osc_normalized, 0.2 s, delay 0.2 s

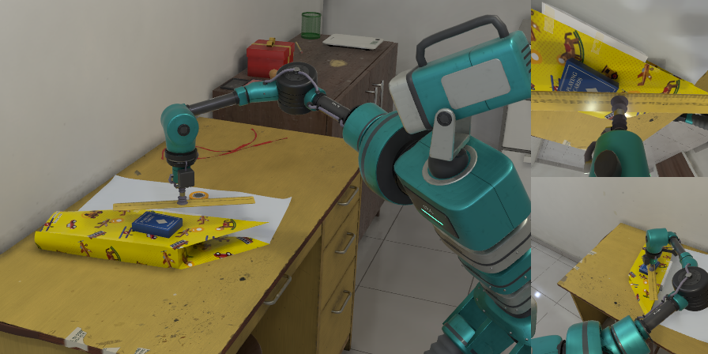R 453 -461 106, 0 0 -100, -100 -2 0, 0. Camera 915 1059 869, -37 -84 -40, -92 39 1

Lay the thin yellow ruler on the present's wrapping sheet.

[-0.136, -0.237, 0.000, -0.003, 0.010, -0.185, 1.00]
